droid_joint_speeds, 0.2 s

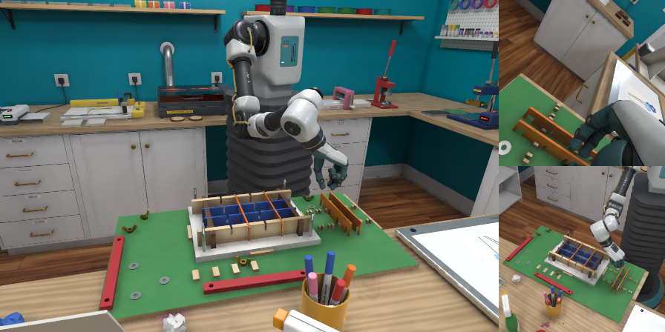R joints 29 15 91 50 -102 -56, 514 -222 130, 1 1 -100, 35 94 1, 10, tips 15 34 124, 24 60 125, 6 59 125, -10 40 66, -22 39 59. Torso joints 462. Base. Camera 1050 -858 522, -76 52 -39, 56 83 2

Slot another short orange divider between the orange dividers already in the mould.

[0.16, -0.55, -0.43, -0.58, 0.19, -0.20, 0.89, 0.000, 0.000, 0.000, 0.000, 0.000, 0.000, 0.000, 0.000, 0.000, 0.000, 0.000, 0.000, 0.000, 0.000, 0.000, 0.000, 0.000, 0.000, 0.00]
